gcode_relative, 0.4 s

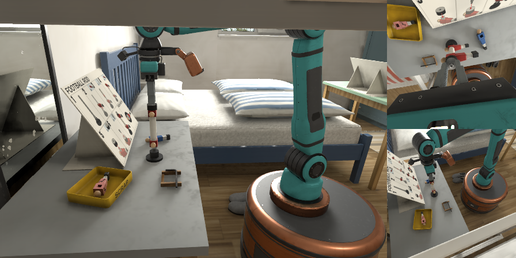R 672 283 213, 0 0 -100, 21 -98 0, 19. Camera 451 1026 414, 11 -92 -37, -99 -12 2

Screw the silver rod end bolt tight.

G91 G1 X0.0 Y0.0 Z-0.6 A-0.1 B0.1 C0.0 S0.0
